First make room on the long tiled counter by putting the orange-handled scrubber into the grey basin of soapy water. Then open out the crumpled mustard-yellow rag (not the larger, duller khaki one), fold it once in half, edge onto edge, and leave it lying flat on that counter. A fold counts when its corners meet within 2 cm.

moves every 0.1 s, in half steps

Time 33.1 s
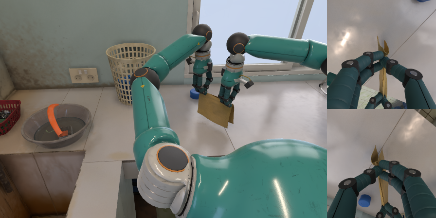C534 R564618436505599510423510437000t500492645i512504646m488503647e634567412 L545618459511599502577490563000t500506646i512495647m488497647e488582407

hold
hold
R490516491503500497500 L492516492505500497500
R479534484506500491500 L481534485508500492500
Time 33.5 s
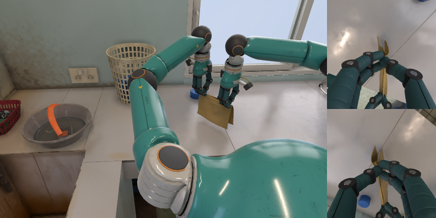C534 R563620435507599512423513437000t500492645i512504646m488503647e633567412 L544620457513599504577488563000t500506646i512495647m488497647e486583406

R473544478507500489500 L471544478509500490500
R469546477509500490500 L469546475509500488500
R469546475509500488500 L469546475511500489500
R468544473509500488500 L468544473511500489500
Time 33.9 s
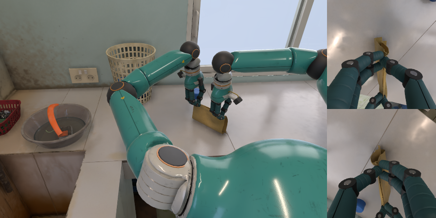C534 R556630430515597518425523438000t500492645i512504646m488503647e624570414 L538630452521597512575476561000t500506646i512495647m488497647e470591402

R467542470509500488500 L466542472509500488500
R465542470511500489500e440504498 L464542472509500488500
R465540470512500487500 L464540472509500488500
R463538469512500487500 L463540469512500487500
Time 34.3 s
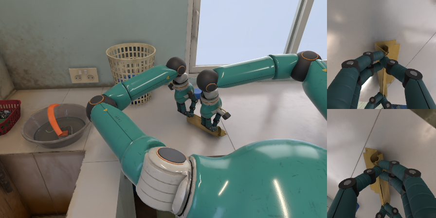C534 R549639424524593526428535441000t500493645i512504646m488503647e611571414 L531638446530593519573465559000t500506646i512495647m488497647e455599393

R461536469512500485500 L461538469512500485500
R463534469512500485500 L461534469512500485500
R469530471510500486500 L466528472512500487500
R475522477509500488500 L473522478509500490500
